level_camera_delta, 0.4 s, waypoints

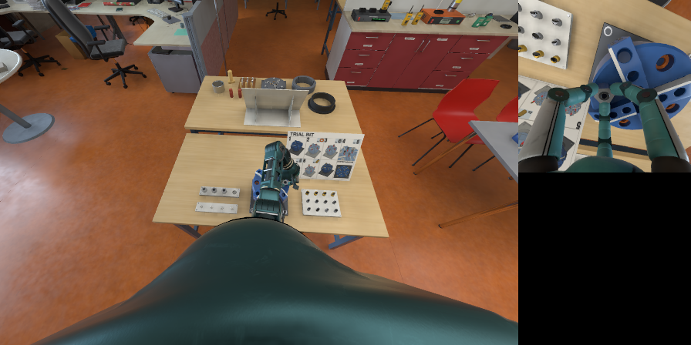R 132 766 417, 0 100 0, -96 0 27, 22, tips 0 -20 152, 16 9 152, -18 10 152. Camera 962, 0 85 53, 100 0 0

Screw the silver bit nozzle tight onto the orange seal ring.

R501500500500534500485t500514493i482490490m517490490
